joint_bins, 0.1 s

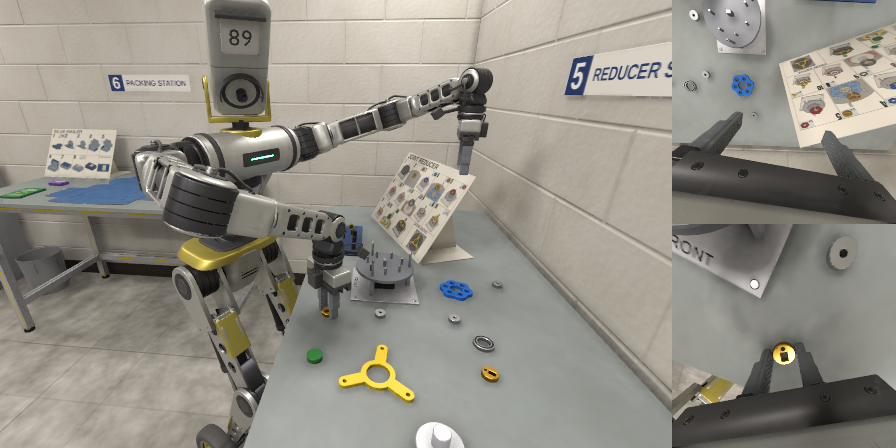R joints 93 21 -115 110 -96 67 19, 354 -48 14, 0 -1 -100, 95 -32 0, 32. L joints 114 50 -94 70 -80 108 -140, 500 360 302, 0 0 -100, -34 94 0, 110. Torso joints 380. Base. Camera 736 -545 485, -54 75 -38, 81 59 1

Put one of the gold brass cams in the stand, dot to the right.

128 128 128 128 128 128 128 44 128 128 128 128 128 128 128 255 128 128 128 128
